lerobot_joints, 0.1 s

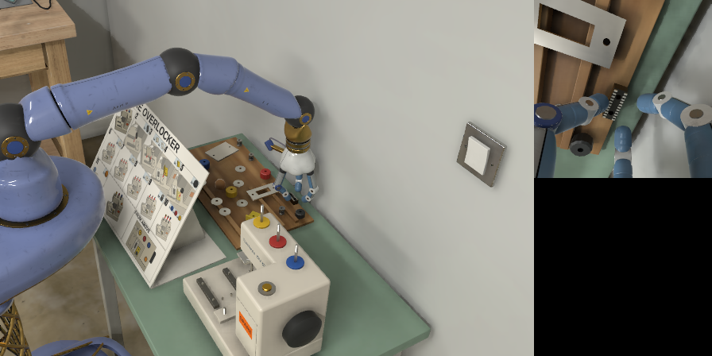R joints 18 73 -1 52 2 52 3, 662 -200 31, 6 -1 -100, 92 -39 6, 33, tips 0 -24 147, 21 12 147, -21 12 147. Torso joints 572. Base. Camera -289 -1026 1037, 57 56 -61, 72 -69 4
{"j1.pos": 18.0, "j2.pos": 72.8, "j3.pos": -1.2, "j4.pos": 52.1, "j5.pos": 1.9, "j6.pos": 51.6, "j7.pos": 3.3, "grip.pos": 23, "thumb_x.pos": 0.0, "thumb_y.pos": -24.5, "thumb_z.pos": 146.5, "index_x.pos": 20.9, "index_y.pos": 12.3, "index_z.pos": 146.5, "middle_x.pos": -21.2, "middle_y.pos": 12.3, "middle_z.pos": 146.6, "t1.pos": 572.3, "forward.pos": 0.0, "left.pos": 0.0, "turn_left.pos": 0.0}

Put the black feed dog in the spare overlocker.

{"j1.pos": 17.9, "j2.pos": 72.5, "j3.pos": -1.2, "j4.pos": 52.9, "j5.pos": 1.9, "j6.pos": 50.9, "j7.pos": 3.4, "grip.pos": 23, "thumb_x.pos": 0.0, "thumb_y.pos": -24.4, "thumb_z.pos": 146.6, "index_x.pos": 21.1, "index_y.pos": 12.3, "index_z.pos": 146.5, "middle_x.pos": -21.6, "middle_y.pos": 12.4, "middle_z.pos": 146.8, "t1.pos": 572.3, "forward.pos": 0.0, "left.pos": 0.0, "turn_left.pos": 0.0}
